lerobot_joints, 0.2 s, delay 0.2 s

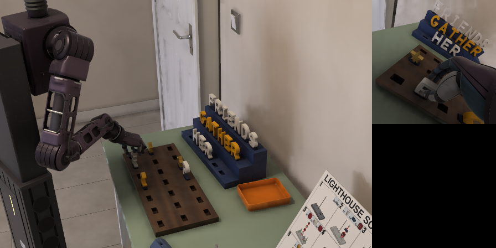R joints -31 11 -25 120 -32 -56 60, 278 -88 79, 11 14 -98, 93 -36 5, 26, tips 13 20 105, 20 58 105, 5 58 106, -9 34 55, -18 33 50. Torso joints 809. Base. Camera -541 -1447 1063, 54 69 -48, 77 -64 -4
{"j1.pos": -31.2, "j2.pos": 11.0, "j3.pos": -25.1, "j4.pos": 120.4, "j5.pos": -32.2, "j6.pos": -56.0, "j7.pos": 60.5, "grip.pos": 32, "thumb_x.pos": 12.8, "thumb_y.pos": 20.0, "thumb_z.pos": 104.9, "index_x.pos": 20.2, "index_y.pos": 58.1, "index_z.pos": 105.3, "middle_x.pos": 4.9, "middle_y.pos": 58.4, "middle_z.pos": 105.5, "ring_x.pos": -8.6, "ring_y.pos": 34.0, "ring_z.pos": 55.2, "little_x.pos": -17.6, "little_y.pos": 33.0, "little_z.pos": 50.0, "t1.pos": 809.3, "forward.pos": 0.0, "left.pos": 0.0, "turn_left.pos": 0.0}

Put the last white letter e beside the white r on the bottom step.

{"j1.pos": -31.2, "j2.pos": 11.0, "j3.pos": -25.1, "j4.pos": 120.4, "j5.pos": -32.2, "j6.pos": -56.0, "j7.pos": 60.5, "grip.pos": 0, "thumb_x.pos": 12.8, "thumb_y.pos": 31.1, "thumb_z.pos": 105.0, "index_x.pos": 20.3, "index_y.pos": 49.2, "index_z.pos": 105.3, "middle_x.pos": 4.9, "middle_y.pos": 47.7, "middle_z.pos": 105.6, "ring_x.pos": -8.6, "ring_y.pos": 34.0, "ring_z.pos": 55.1, "little_x.pos": -17.4, "little_y.pos": 33.0, "little_z.pos": 50.0, "t1.pos": 809.3, "forward.pos": 0.3, "left.pos": 0.0, "turn_left.pos": 0.0}
